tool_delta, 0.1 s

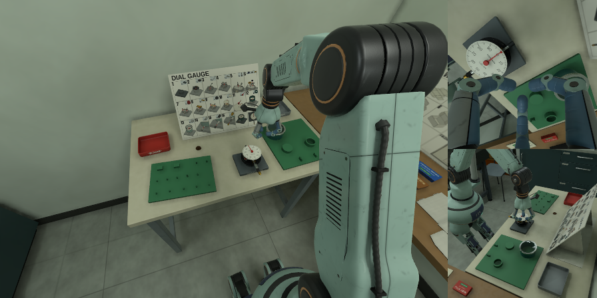R 161 526 522, 0 100 0, 72 0 70, 23, tips 0 -19 133, 17 10 132, -17 10 133. Base. Head -17 50. Camera 649, 0 77 64, 100 0 0

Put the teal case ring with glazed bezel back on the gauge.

R504535500500500451501t500500500i500500500m500500500 B500500500
